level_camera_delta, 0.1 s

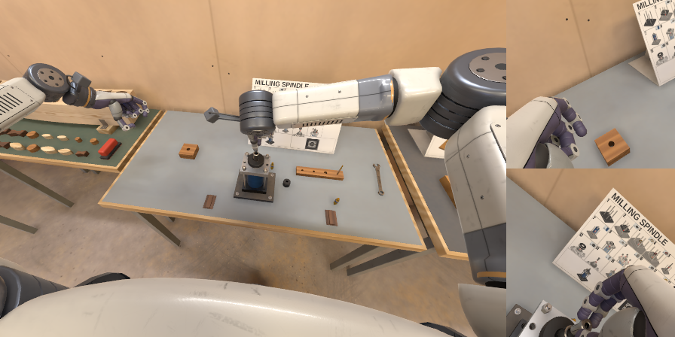R 8 403 408, 0 100 3, 13 -3 99, 7, tips 15 36 125, 24 58 125, 6 58 126, -10 43 56, -22 41 51. L -382 392 500, 37 92 -12, -30 0 -95, 30, tips 16 -16 107, 16 -78 108, 6 -43 74, -10 -40 66, -22 -39 59. Camera 649, 0 79 61, 100 0 0

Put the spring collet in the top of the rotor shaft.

R500502500499500499493t499510497i499497499m500493497r500500500l500500501 L500500500500500500499t500501500i499501500m500500500r500500500l500500500
